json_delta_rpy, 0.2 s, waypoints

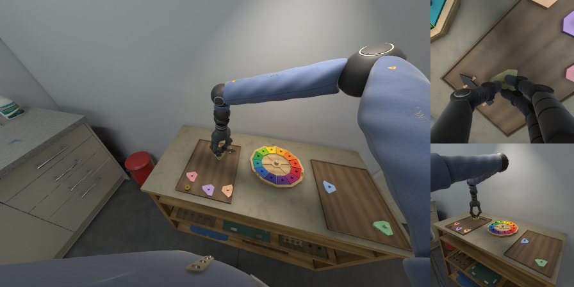R 680 200 77, 0 0 -100, -78 62 0, 0, tips 0 -12 176, 15 13 178, -15 8 177. Base. Camera 134 27 708, 66 25 -70, 35 -94 0

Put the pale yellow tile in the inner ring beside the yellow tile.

{"arm": {"position": {"x": 4.2, "y": -12.4, "z": 21.0}, "rotation": {"roll": 0.1, "pitch": 0.0, "yaw": 5.0}, "thumb": {"thumb_x": 0.0, "thumb_y": 2.2, "thumb_z": -0.7}, "index": {"index_x": 0.0, "index_y": -2.8, "index_z": -0.7}, "middle": {"middle_x": 0.0, "middle_y": -0.2, "middle_z": 0.2}}}
